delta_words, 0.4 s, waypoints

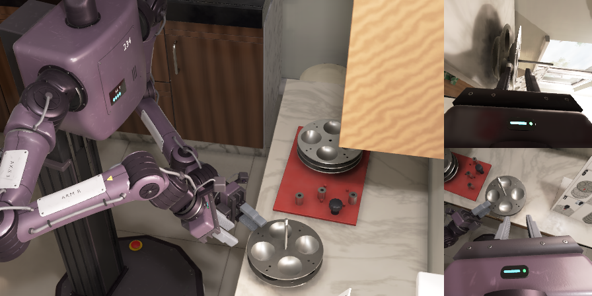R -32 1172 964, 58 81 10, 16 0 -99, 35. L 40 1319 1102, 69 9 -72, 6 -100 -7, 30. Base. Camera 1387, -3 69 72, 100 4 0

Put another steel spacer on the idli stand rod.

R right 1 away 1 L left 21 up 4 away 51 cw 1 close 3 B500500500
